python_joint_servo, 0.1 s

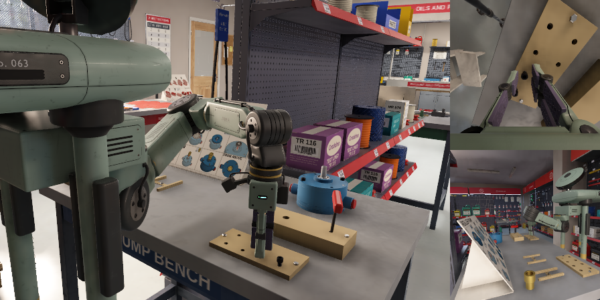R joints -23 108 67 136 -119 -92 -53, 413 -231 39, 0 0 -100, 90 44 0, 24. Torso joints 594. Base. Camera -161 -561 399, 78 58 -24, 61 -79 3
arm.servo_j([-0.406, 1.890, 1.172, 2.379, -2.073, -1.599, -0.932])
arm.gripper.move(0.024)
torso.move(0.594)
base.move(0.000, 0.000, 0.000)

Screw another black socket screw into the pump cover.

arm.servo_j([-0.406, 1.887, 1.177, 2.382, -2.066, -1.596, -0.933])
